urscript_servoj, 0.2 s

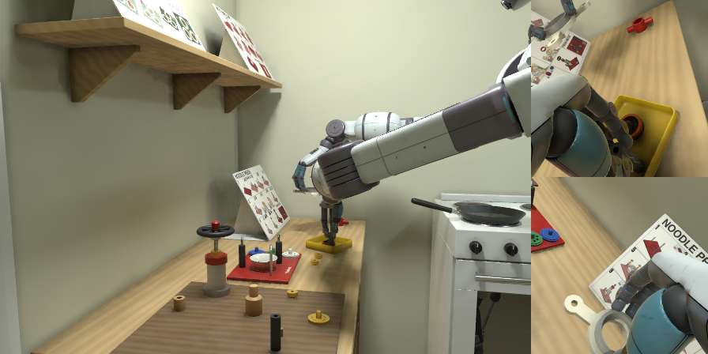R joints 79 67 -62 66 104 -59 -43, 762 -620 205, 0 0 -100, 84 54 0, 54, tips 22 19 153, 33 91 154, 9 95 154. L joints 84 -8 -92 70 51 -50 29, 631 -422 72, 0 0 -100, -54 84 0, 9, tips 21 -41 153, 34 -70 155, 8 -71 155. Torso joints 524. Base. Camera 281 1089 457, 37 -92 -12, -93 -37 -1
servoj([1.3718, 1.1711, -1.0791, 1.1570, 1.8130, -1.0250, -0.7551]) # right
rq_move(140) # right
set_thumb([0.022, 0.019, 0.153]) # right
set_index([0.033, 0.091, 0.154]) # right
set_middle([0.009, 0.095, 0.154]) # right
servoj([1.4645, -0.1379, -1.6021, 1.2175, 0.8971, -0.8724, 0.5057]) # left
rq_move(236) # left
set_thumb([0.021, -0.041, 0.153]) # left
set_index([0.034, -0.070, 0.155]) # left
set_middle([0.008, -0.071, 0.155]) # left
set_torso([0.524])
set_base([0.000, 0.000, 0.0000])

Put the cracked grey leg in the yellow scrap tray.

rq_move(171) # right
set_thumb([0.023, 0.037, 0.151]) # right
set_index([0.033, 0.083, 0.154]) # right
set_middle([0.009, 0.085, 0.152]) # right
rq_move(255) # left
set_thumb([0.021, -0.043, 0.153]) # left
set_index([0.034, -0.070, 0.154]) # left
set_middle([0.008, -0.070, 0.154]) # left
set_base([0.000, 0.000, 0.0002])
